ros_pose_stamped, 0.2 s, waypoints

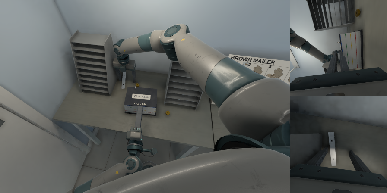R 743 -97 17, 0 0 -100, -48 -88 0, 91. L 440 -101 111, 92 -40 0, 0 0 -100, 11. Base. Camera 123 -22 716, 53 -18 -83, -31 -95 0
right_pose: {position: {x: 0.7427, y: -0.0966, z: 0.0168}, orientation: {x: 0.969, y: -0.247, z: 0.000, w: 0.002}}
right_gripper: {position: 0.0908}
left_pose: {position: {x: 0.4401, y: -0.1008, z: 0.1107}, orientation: {x: -0.388, y: 0.592, z: -0.592, w: 0.386}}
left_gripper: {position: 0.0110}
base: {forward: 0.0000, left: 0.0000, turn_left: 0.000}

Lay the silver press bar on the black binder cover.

right_pose: {position: {x: 0.7433, y: -0.0964, z: 0.0145}, orientation: {x: 0.969, y: -0.247, z: 0.002, w: 0.001}}
left_pose: {position: {x: 0.4401, y: -0.1011, z: 0.1107}, orientation: {x: -0.388, y: 0.592, z: -0.592, w: 0.386}}
